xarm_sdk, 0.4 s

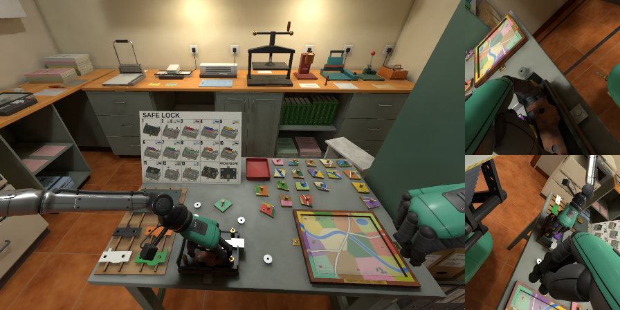R 296 -260 1082, 0 0 -100, -3 100 0, 0, tips 15 59 118, 24 48 125, 5 40 120, -10 42 60, -21 41 54. L 372 110 841, 0 -2 -100, 3 100 -2, 81, tips 15 -1 125, 23 -97 126, 6 -98 125, -10 -40 63, -21 -39 57. Base. Head 6 34. Camera 110 10 1397, 80 9 -60, 11 -99 -1
right.set_servo_cartesian([296.1, -260.2, 1082.1, -179.8, 0.0, -178.5])
right.set_gripper_position(0)
right.move_thumb(14.7, 59.3, 117.8)
right.move_index(24.0, 47.6, 124.7)
right.move_middle(5.1, 39.6, 119.8)
right.move_ring(-9.8, 41.5, 59.8)
right.move_little(-20.9, 41.0, 53.9)
left.set_servo_cartesian([371.7, 110.3, 840.9, -179.1, 0.2, 178.4])
left.set_gripper_position(722)
left.move_thumb(14.9, -1.0, 125.2)
left.move_index(23.4, -97.3, 125.7)
left.move_middle(6.5, -97.6, 125.4)
left.move_ring(-10.1, -39.7, 63.4)
left.move_little(-21.2, -39.1, 56.9)
base.move(0.0, 0.0, 0.0)
head.move(6.3, 33.9)

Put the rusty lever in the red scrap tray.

right.set_servo_cartesian([295.9, -260.3, 1082.1, -179.8, 0.0, -178.5])
right.move_thumb(15.9, 54.9, 119.9)
right.move_index(22.0, 43.5, 122.9)
right.move_middle(6.0, 44.7, 122.9)
right.move_ring(-9.9, 41.5, 60.0)
right.move_little(-21.1, 41.0, 53.5)
left.set_servo_cartesian([372.0, 113.7, 840.5, -179.0, 0.2, 178.4])
left.set_gripper_position(806)
left.move_thumb(14.9, 6.9, 124.1)
left.move_index(23.5, -99.4, 125.6)
left.move_middle(6.5, -99.6, 125.4)
left.move_ring(-10.1, -39.7, 65.4)
left.move_little(-21.2, -39.1, 58.9)
base.move(-0.1, 0.0, 0.0)
